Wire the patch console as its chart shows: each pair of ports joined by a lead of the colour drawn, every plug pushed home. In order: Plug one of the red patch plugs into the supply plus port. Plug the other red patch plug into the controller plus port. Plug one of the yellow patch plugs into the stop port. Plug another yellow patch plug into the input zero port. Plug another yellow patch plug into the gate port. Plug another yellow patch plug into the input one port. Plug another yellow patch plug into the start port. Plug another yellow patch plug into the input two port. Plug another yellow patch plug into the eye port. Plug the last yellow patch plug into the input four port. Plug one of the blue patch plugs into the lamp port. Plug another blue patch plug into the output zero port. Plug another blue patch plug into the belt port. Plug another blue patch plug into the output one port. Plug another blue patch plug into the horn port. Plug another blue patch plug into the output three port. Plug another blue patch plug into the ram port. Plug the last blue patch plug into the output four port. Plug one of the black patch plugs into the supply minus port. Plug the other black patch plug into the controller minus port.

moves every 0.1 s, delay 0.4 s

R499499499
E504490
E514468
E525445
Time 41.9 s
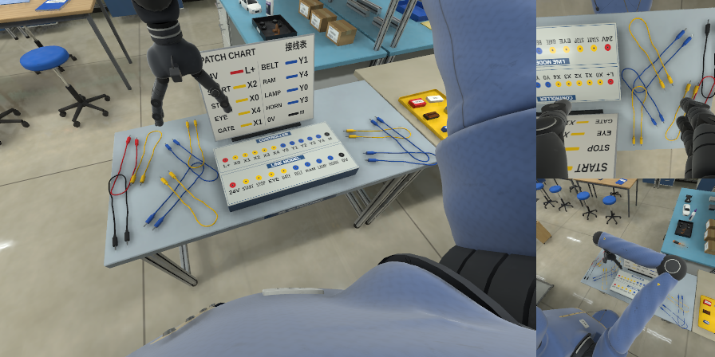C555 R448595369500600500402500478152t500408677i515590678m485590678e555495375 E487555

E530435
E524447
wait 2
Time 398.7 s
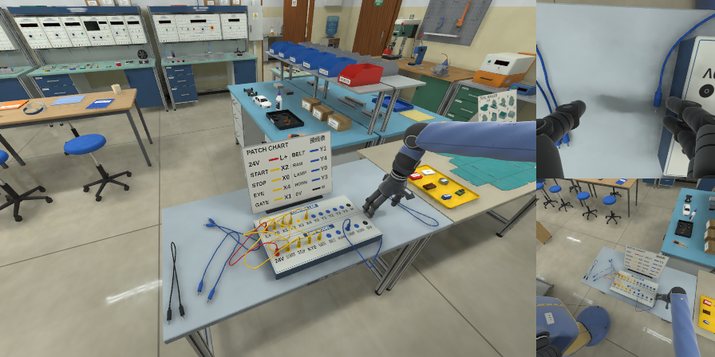C539 R622674415501600508406504465118t500429677i515569678m485569678e665544319 E498538

R505509501
R510505503i500505499m500502499
R516504505m500501500
R520502506i500499501m500498500
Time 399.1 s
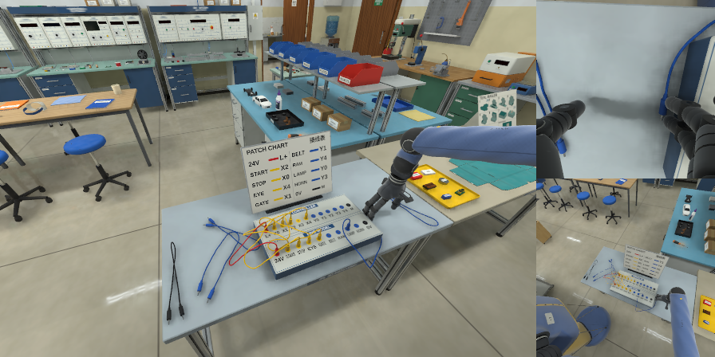C539 R623678415502600506406504465118t500429676i515568678m485569678e664546321 E498538

R521500506i500494502m500493501
R517496505i500492503m500493502e499497501
R510492502i500490503m500493502
R503490500i500490502m500496501
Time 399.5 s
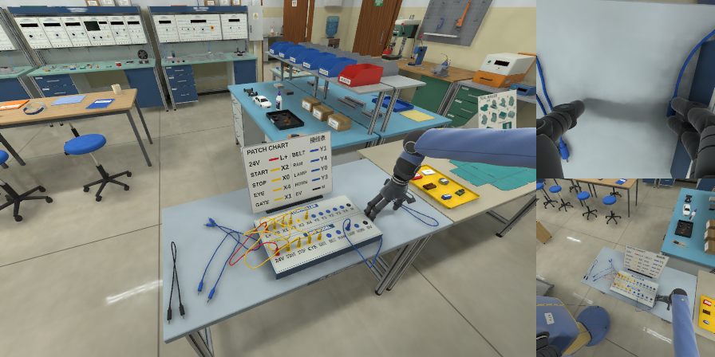C539 R628681417500600506407502465126t500429676i515578676m485577677e665548321 E498538

R499492499i500496500m500499500
Ri500500499m500501499
R499498499
Ri500502500m500501500
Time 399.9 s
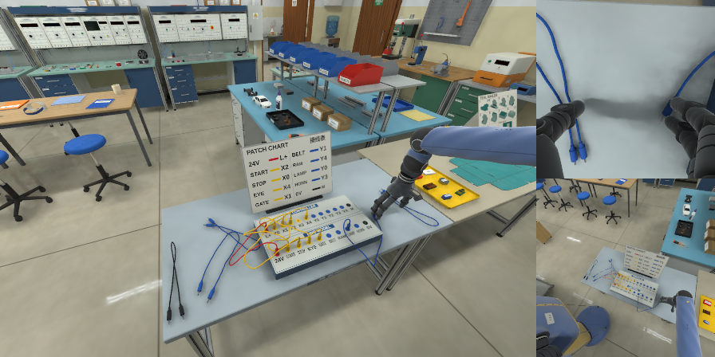C539 R635680419501600506406503465121t500428676i515573678m485570678e665546320 E498538

Rm500501500
hold
R497498498500500501500t500509500i500491500m500490500
R494499496501500502500t500512500i500488500m500487500
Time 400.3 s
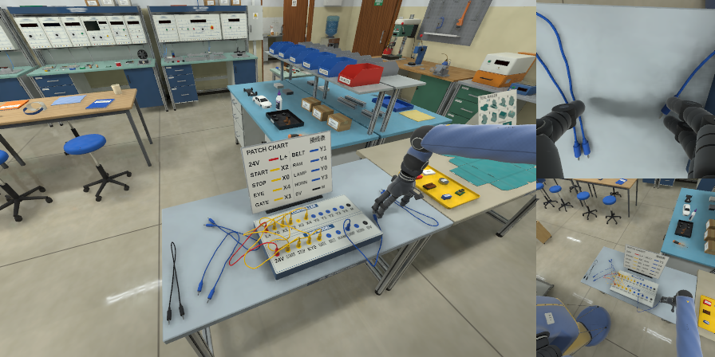C539 R635678419503600507406505465119t500428676i515570678m485570678e665546320 E498538

R488501493502500504500t500511500i500488500m500487500
R482502489503500507500t500506500i500488500m500487500
R478502487503499509500t500504500i500488500m500488500
R478503487503500510500t500504500i500488498m500488496
R480502489503500509500t500507500i500488492m500488490
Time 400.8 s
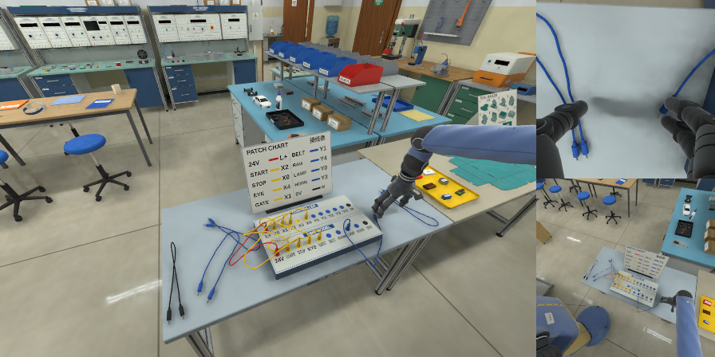C539 R634678419502600507406504465111t500433677i515566678m485566678e666546319 E498538

R485501491503500506500t500509500i500488487m500487483
R491500495502500504500t500510497i500488484m500488486
R496499498t500512490i500489489m500489492
Rt500512485i500490495m500490498
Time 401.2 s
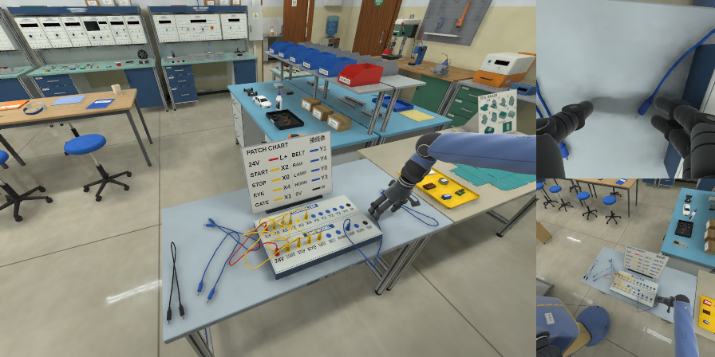C539 R625680414490599511407494465084t500442677i515550678m485548677e671549312 E498538

Rt500512486i500490499m500489500
Rt500510491i500495500m500495500
Rt500507496i500495500m500495500
Rt500506499i500496500
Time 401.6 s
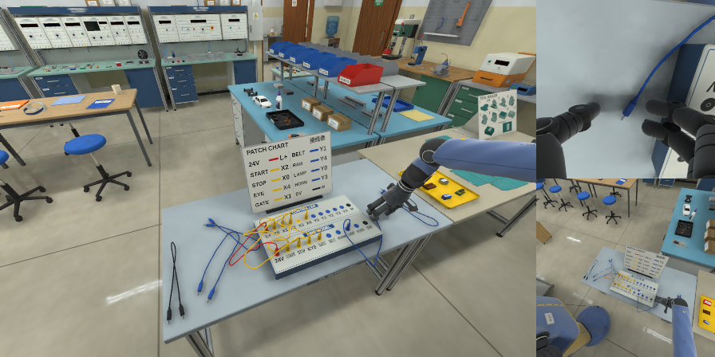C539 R621681412484598514407489465056t500454673i515533661m485532660e674551308 E498538

Rt500505500
Rt500504500
hold
R500498498500503498500t500499503i500503502m500503502
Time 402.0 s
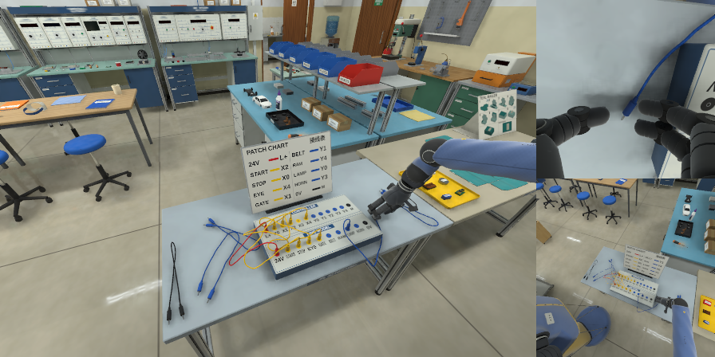C539 R621681412483598514407489465033t500468659i515525660m485523660e674551308 E498538

R501497498499507496500t500490512i500513510m500510508e497497505
R502495497498512493500t500480516i500525516m500524515
R505493497496518489500t500479513i500520512m500526515
R506495496495522487500i500512506
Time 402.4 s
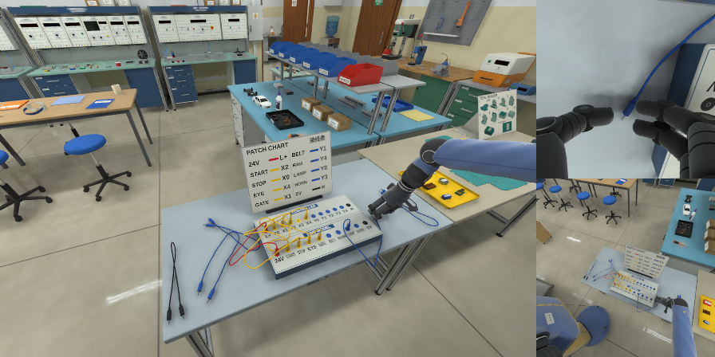C539 R621681412483598514407489465025t500473658i515522660m485521660e674551308 E498538

R505496497494522488500i500508503m500509503e479494528
R504499497495517491500t500497501
R502503498496510494500t500500499
R503505498498505496500t500499500
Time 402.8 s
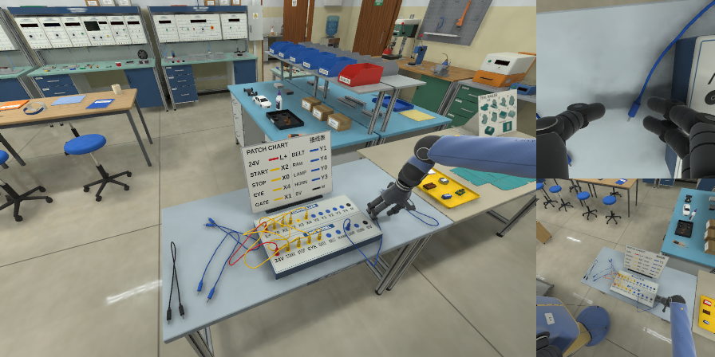C539 R623679411496599513402498482064t500456674i515542675m485542675e671549312 E498538

R506504499
R510501498
R515499497
R517497497
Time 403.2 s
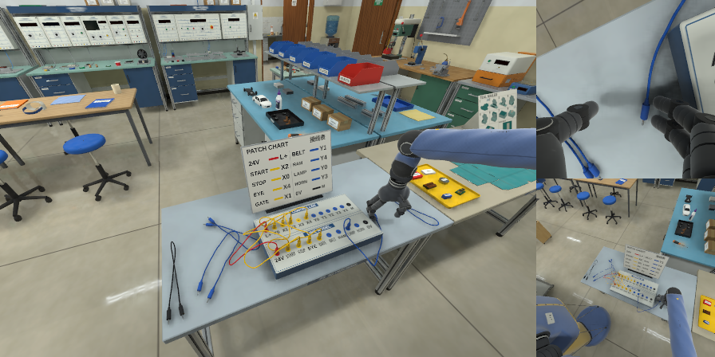C539 R625679410511599505401510507079t500449677i515550678m485550678e665547320 E498538

R515493498500500500500
R509489499
R503488499
R500491499
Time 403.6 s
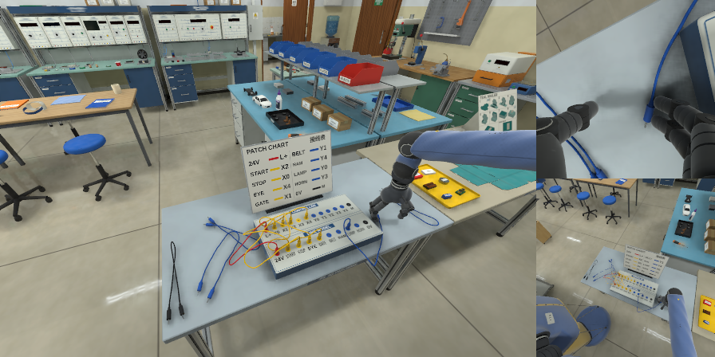C539 R630681410512599504401512508080t500448676i515551678m485550678e665548320 E498538

hold
hold
hold
hold
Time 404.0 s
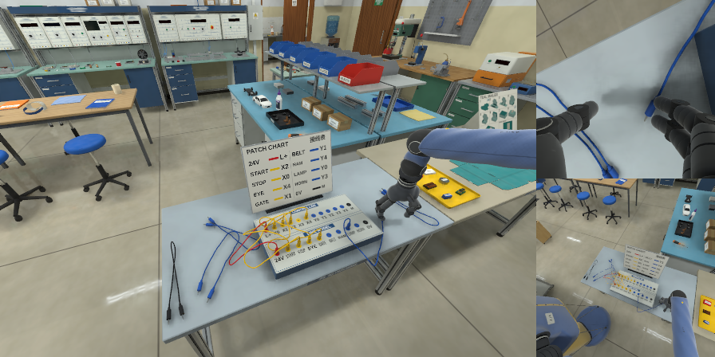C539 R635678409512599504401512508080t500448676i515551678m485550678e667547317 E498538

R499497498
hold
hold
hold
R495501499502500503500t500505498i500495498m500495498
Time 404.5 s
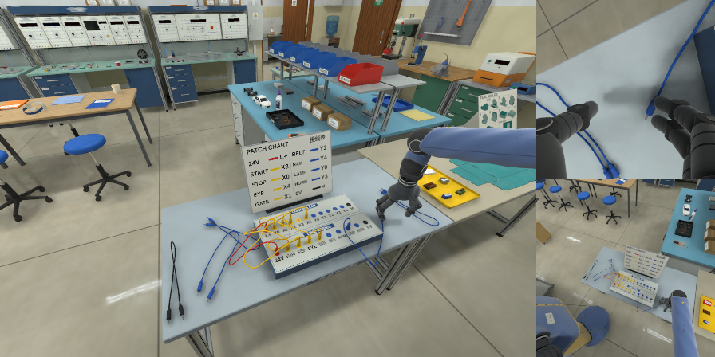C539 R635677409512599504401512508080t500448676i515551678m485550678e667547317 E498538

R489503499504500506500t500511491i500488488m500488488e508504490
R482505498507500510500t500512487i500488487m500487486
R477506498509499512500t500512485i500488486m500488486
R481506498508500511500t500510490i500489492m500489492
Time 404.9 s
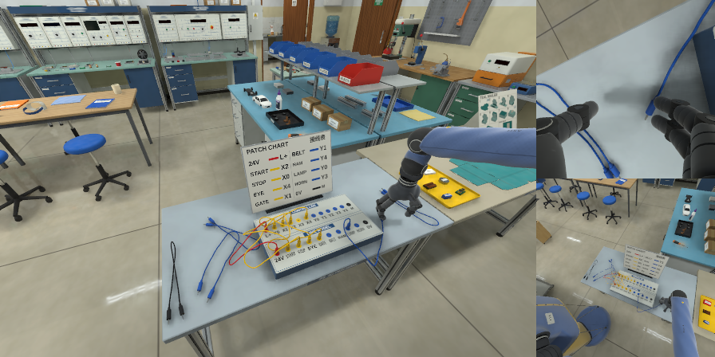C539 R635677409512599504401512508080t500448676i515551678m485550678e668547316 E498538

R486502499506500509500i500489495m500490496
R491500500i500491498m500491498
Rt500502500m500495500
Rt500503500i500495500m500495500
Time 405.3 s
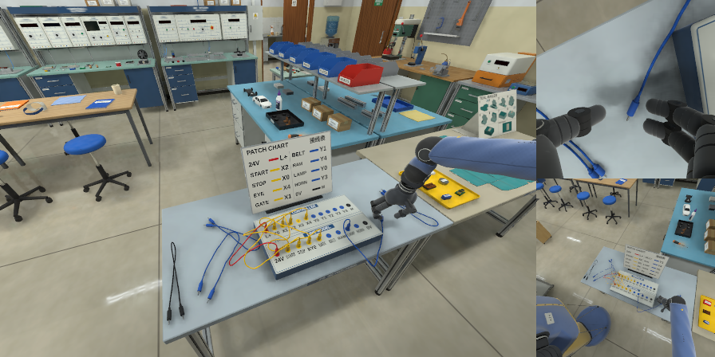C539 R627681409498599514400497508048t500464662i515535663m485534662e673550309 E498538

Rt500506500i500496500m500496500
Rt500506500
Rt500505500
Rt500504500
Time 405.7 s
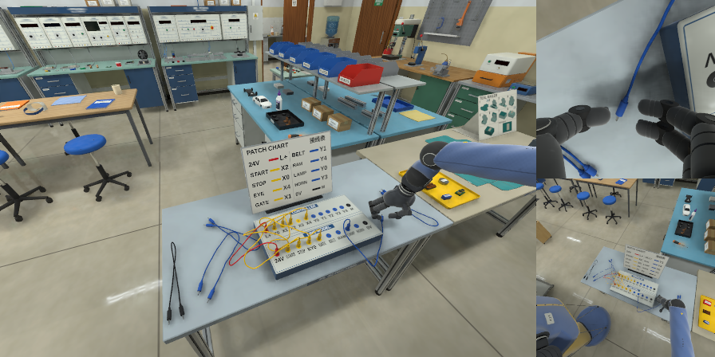C539 R624682410492598518401490508033t500469659i515525660m485525660e675553305 E498538

R499499499500501500500t500501499i500498500m500498500
R499499498500505500500t500499500i500500501m500500501
R499500498501510500500t500501500m500501500
R498503498501515500500i500501500m500501500
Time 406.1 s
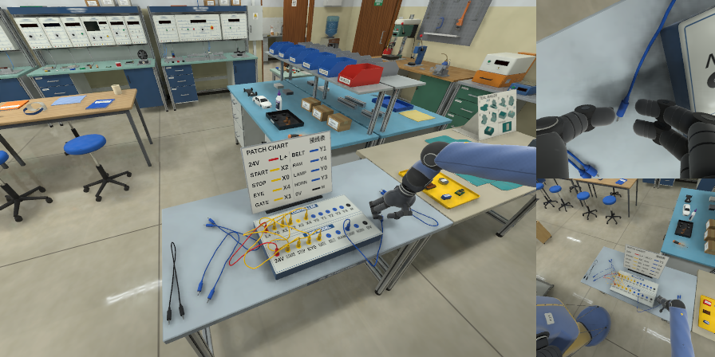C539 R624682410492598518401490508023t500475659i515521660m485521660e676553305 E498538

R498505498501518501500
R498508498501515501500e497504504
R498510498501510500500e497503505
R498507499e498506504
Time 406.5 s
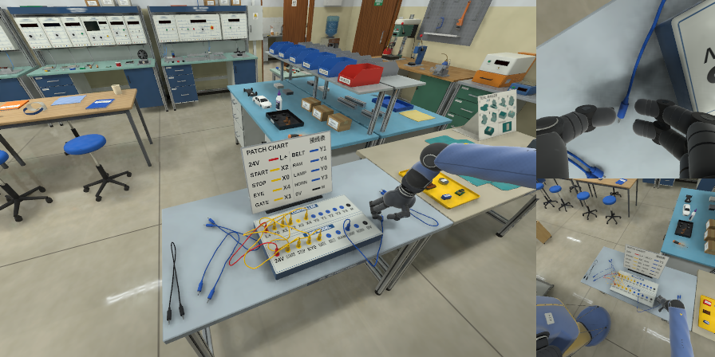C539 R624682409493598519402490516022t500476658i515521660m485521660e676553304 E498538

R499504498500501500500
R500502498
hold
hold
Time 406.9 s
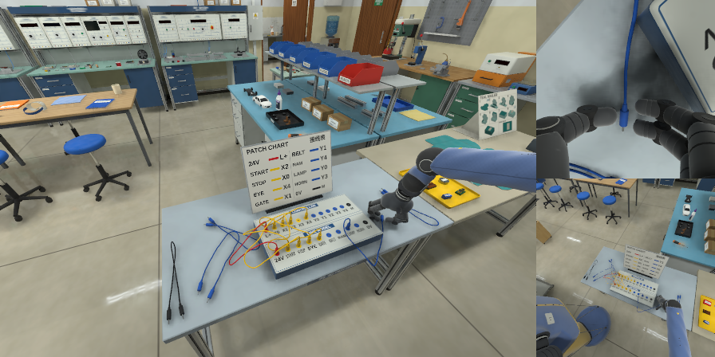C539 R623686409497598521408489537021t500478659i515521660m485521660e675554306 E498538

Rt500501501i500498500m500498500
Rt500504501i500495500m500495500
hold
Rt500504500i500495500m500495500
Rt500503500i500495500m500495500
Rt500503500i500495500m500495500
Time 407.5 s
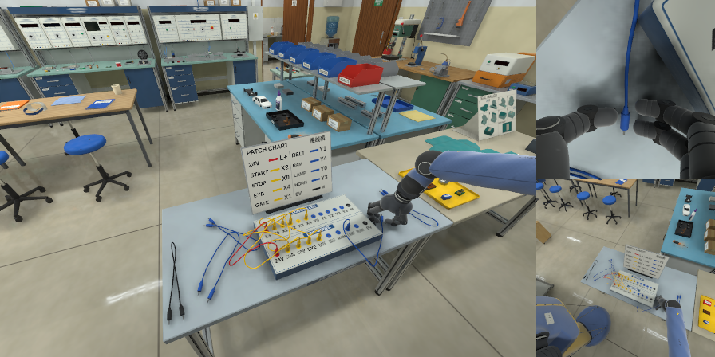C539 R623688409497598521408489538021t500478658i515521660m485521660e675556306 E498538

Rt500503500i500495500m500495500
Rt500504500i500495500m500495500
Rt500498500i500495501m500500499
R499499499i500495500
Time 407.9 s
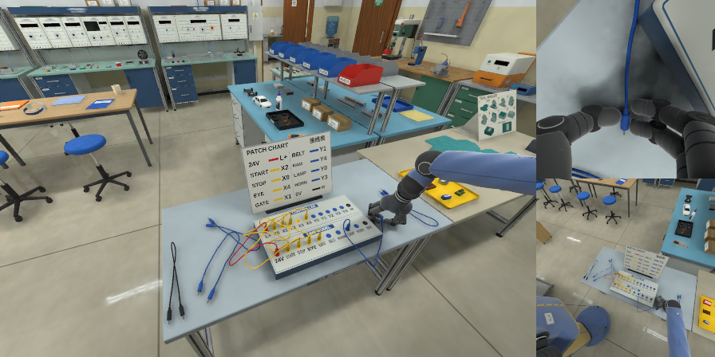C539 R623688409497598521408489538011t500483658i515516660m485516660e675556306 E498538

Rt500504498i500498499m500496498
hold
Ri500500499
hold
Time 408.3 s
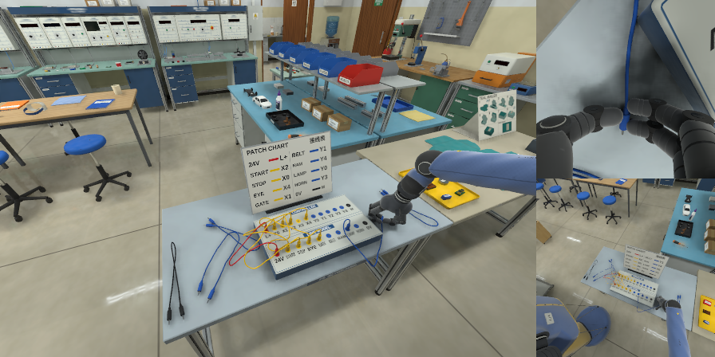C539 R623688409497598521408489538005t500485659i515511660m485512661e675556306 E498538

Rt500504498i500498499m500495498
Rt500505498
Rt500505497i500497498m500494497
hold
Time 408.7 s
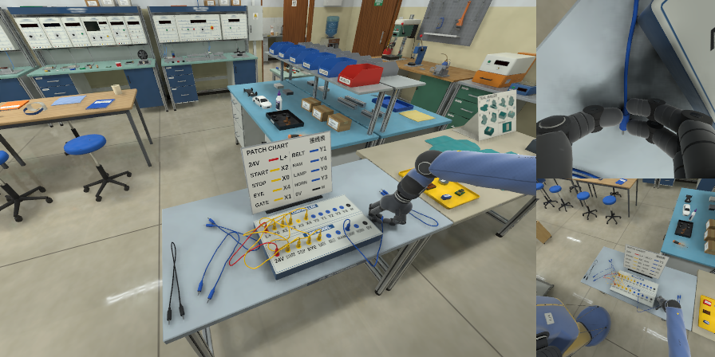C539 R623688409497598521408489538004t500485659i515510660m485512661e675556306 E498538

hold
Rt500506497i500496498m500493497
hold
Rt500507496i500495497m500492496
hold
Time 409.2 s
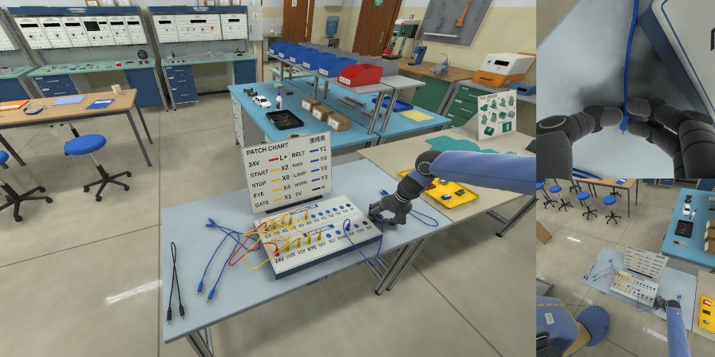C539 R623688409497598521408489538004t500485659i515510660m485512661e675556306 E498538

Rt500508496i500494497
hold
Rt500509495m500491496
hold
Rt500510494i500493496m500490495
hold
Rt500511494i500492496m500489495
hold
Rt500512493m500488494
Rt500513492i500491495
hold
Rt500514492m500487493
hold
Rt500515491i500490494m500486492
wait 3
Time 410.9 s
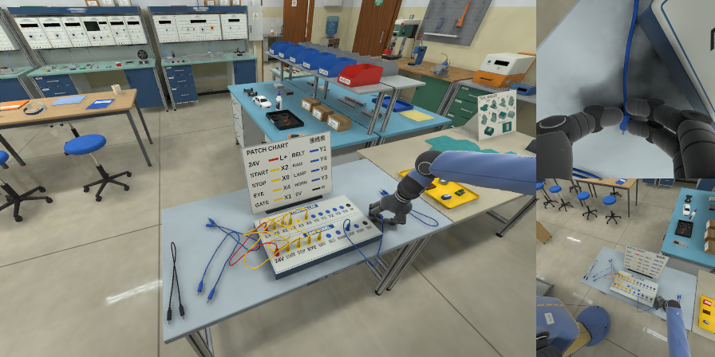C539 R623688409497598521408489538003t500485659i515509659m485512661e675556306 E498538

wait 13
R499497499
R499494499
R499485499
R498475500500501500500
R493464503500503500500
R488456506500505499500e495484507
R483451511500507499500e491482513
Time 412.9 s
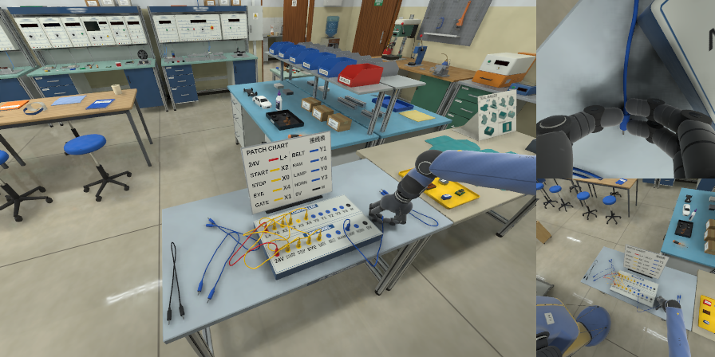C539 R623687409497598521408489538003t500485659i515509659m485513661e675556305 E498538

R479449514499509500500e488481517
R475447515499510500500e486480519
R473445515500511500500e482479523
R474444517500512499500e480477524
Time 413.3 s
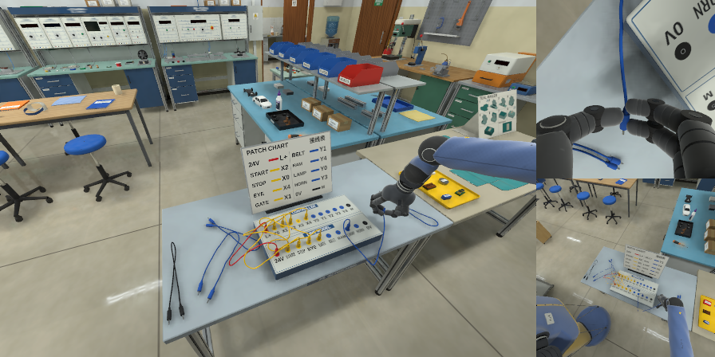C539 R622676410497598522409488541003t500486659i515509659m485513661e676551305 E498538

R474444518499512500500e478476525
R472445518499512500500e475475526
R472445518500512499500
R471447516499511500500
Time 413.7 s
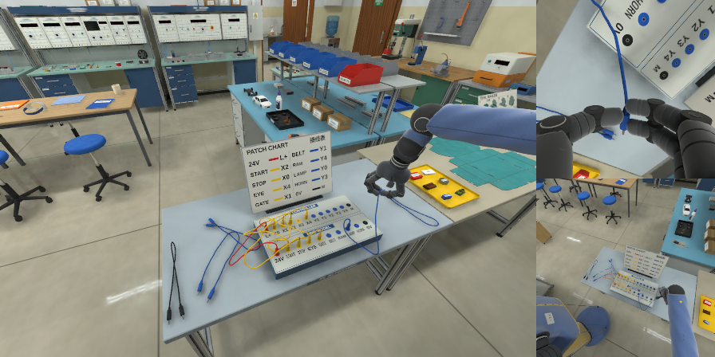C539 R613653416500598522416488553003t500486659i515509659m485513661e671541311 E498538

R471449514498511501500e472475523
R467458507497510502500e470464519
R462470499495508505500e470457513
R455483491492506509500e472458508
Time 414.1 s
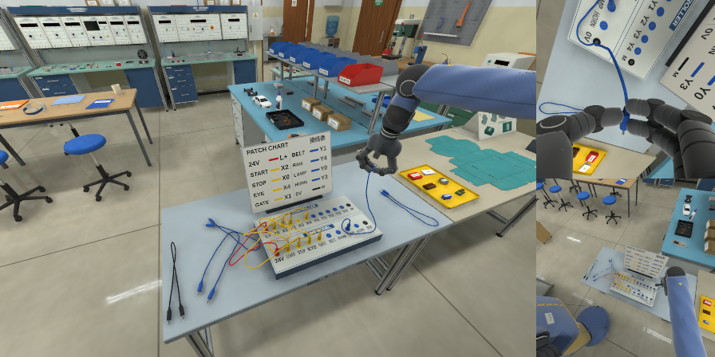C539 R602630424504598521427488567003t500486659i515509659m485513661e661530321 E498538

R451494484490505512500e477471507
R448502480490504514500e488496509
R447508478489503515500e497515510
R446511477489503516500e500524511
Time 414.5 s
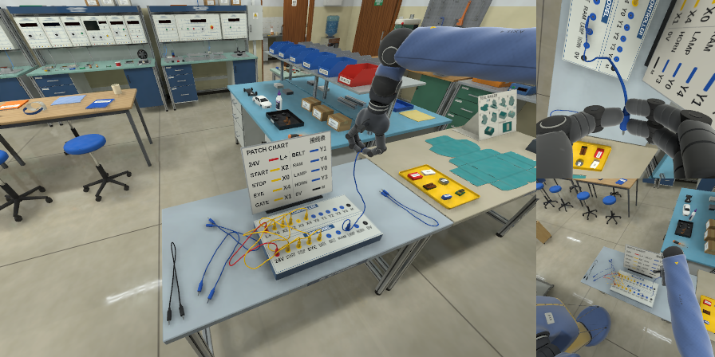C539 R586609428503599516440489579003t500486659i515509660m485513661e648514329 E498538

R444511476489503517500e503528510
R443510475490503517500e506531508
R444509475490504517500e508535507
R444509475490504518500e509539506
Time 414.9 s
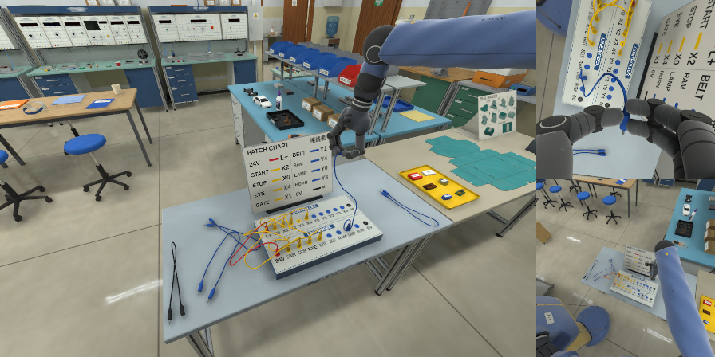C539 R564610420485599501447491585003t500486659i515509660m485513661e642508333 E498538

R445508476491504518500e511542504
R450509477492504519500e512544501
R459511480492504519500
R477515486491503520500
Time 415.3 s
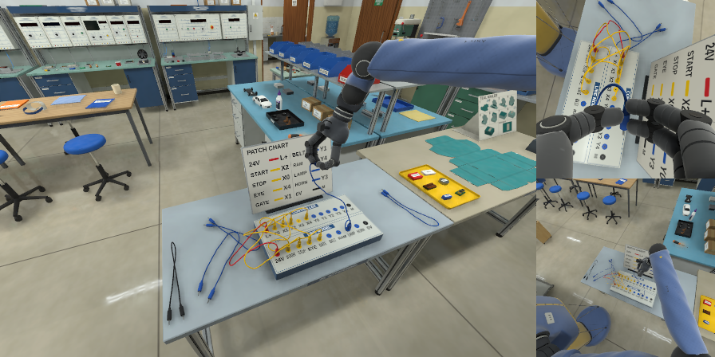C539 R539614410463592488454493589003t500486659i515509660m485513661e642520336 E498538

R497520494491502521500
R521527503491501522500
R540532509491500523500e524549479
R549533512491500523500e519545482
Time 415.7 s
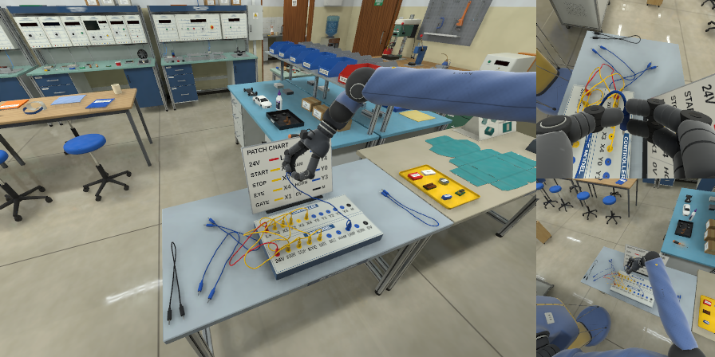C539 R517618400441578480461494592003t500486659i515509660m485513661e646536338 E498538

R549534512491500522500e511544489
R545538511492500519500
R537541509493500516500
R526542507495500512500
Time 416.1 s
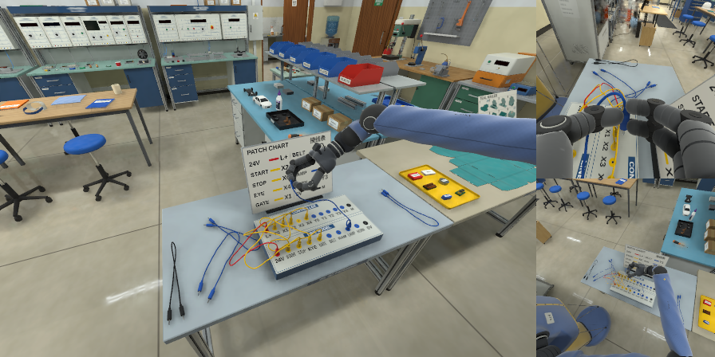C539 R520627400423557472463496593003t500486659i515509660m485513661e655556332 E498538

R516541505498500507500
R508536502
R502529498500501501500t500514492i500490495m500486493
R500519497t500513492i500491495m500487493
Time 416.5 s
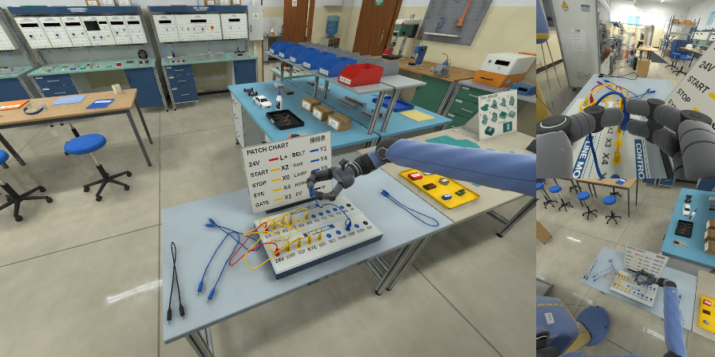C539 R542644406410525465463498593003t500486659i515509660m485513661e656572329 E498538

R499511498t500511494i500493496m500488494
R499504499
hold
Ri500492495
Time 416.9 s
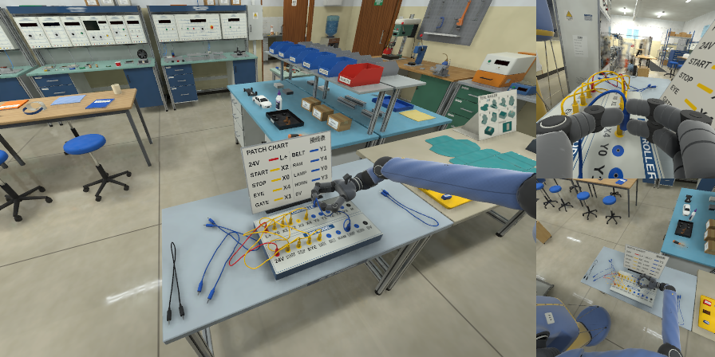C539 R546659407408518465464497593003t500486659i515509660m485513661e652581331 E498538

hold
R500499499
R500501498
R500503497500499500500
R500505496
